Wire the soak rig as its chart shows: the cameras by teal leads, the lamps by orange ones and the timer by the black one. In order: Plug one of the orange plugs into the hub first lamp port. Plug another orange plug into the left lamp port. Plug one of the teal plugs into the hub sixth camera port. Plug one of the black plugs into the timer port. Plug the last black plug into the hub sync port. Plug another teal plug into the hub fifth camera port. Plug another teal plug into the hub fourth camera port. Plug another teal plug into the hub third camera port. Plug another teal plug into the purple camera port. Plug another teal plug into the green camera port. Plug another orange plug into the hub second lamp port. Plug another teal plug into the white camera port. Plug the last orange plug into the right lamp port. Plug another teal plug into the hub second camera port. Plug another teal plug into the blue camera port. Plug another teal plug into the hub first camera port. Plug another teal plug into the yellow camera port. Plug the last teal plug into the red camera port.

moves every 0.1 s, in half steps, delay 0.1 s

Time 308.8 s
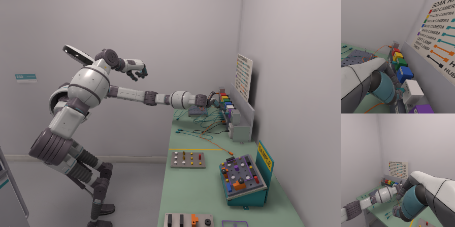C524 R452574530505578562593474525009t521537653i523579655m509554592e387608404 L598663619581559499500499400000t521455653i525428655m509445578e454645643

L513504494
L513506494t506480493
L512508495
hold
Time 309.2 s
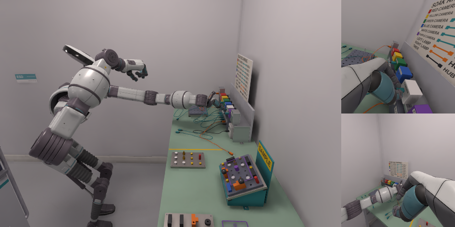C524 R453574530505578562593474525009t521537653i523579655m509554592e387608404 L599663618581559499500499400000t522455653i525428655m509445578e454644642

hold
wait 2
L506504498t503490497i501511496
L503502500t500501500i500501500
L503500500i500499500
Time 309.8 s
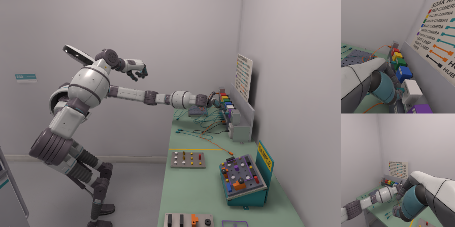C524 R453574530505578562593474525009t521537653i523579655m509554592e387608404 L599663618581559499500499400000t522455653i525428655m509445578e454644642

hold
Lt501500500i500499500
Lt500501500
Lt500505500i499496500m500500501
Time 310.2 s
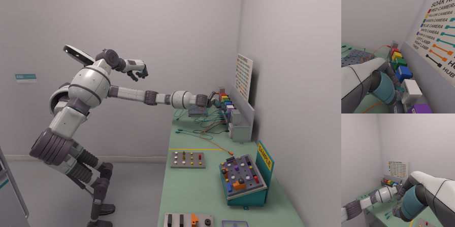C524 R453575530505578562593474525009t521537653i523579655m509554592e387608404 L600663618581559499499499400001t522457653i525426656m509445578e454644642

Lt500507500i499494499m500501507
Lt500505500i499495499
Li499498499m500501508
Lm500500504
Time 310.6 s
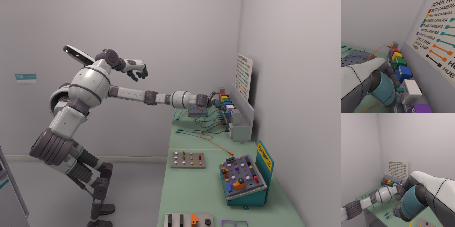C524 R453575530505578562593474525009t521537653i523579655m509554592e387608404 L600663618581559499499499400009t522463653i524420655m509446585e454644642

L494496500t499502500i499498500
L483488502m499500503
L469478504
L454466506t500501500m500500503
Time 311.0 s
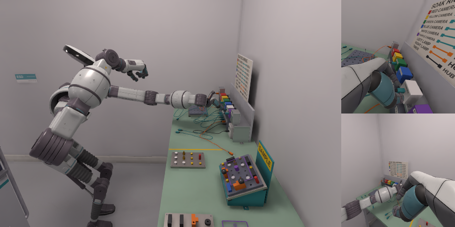C524 R453575530505578562593474525009t521537653i523579655m509554592e387608404 L597662618581559499499499400012t521465653i523419655m509446589e454645644

L447460491504506502500m500500503
L446460465507518505500e488502550
L453464437511528506500e493494538
L464464420515532508500e499486520
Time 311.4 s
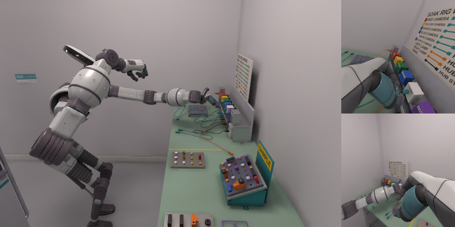C524 R453574530505578562593474525009t521537653i523579655m509554592e387608404 L588655616580559496494501400012t521465653i523418655m509446592e451647653

L478466408517534507500e507484496
L489468400517534507500e511478482
L501478398515532505500e513478472
L509490396513532502500e514482464
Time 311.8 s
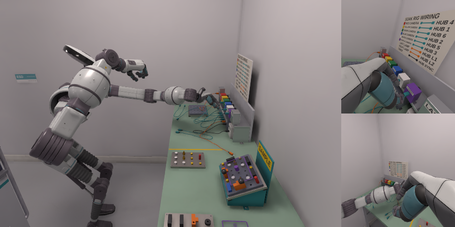C524 R453574530505578562593474525009t521537653i523579655m509554592e387608404 L583648595575565485469513406012t521465653i523418655m509446592e452644654

L512510396507532502500e509496462
L511524400502532499500e505508466
L506542404496530498500e499522472
L503556412490528498500e494532476
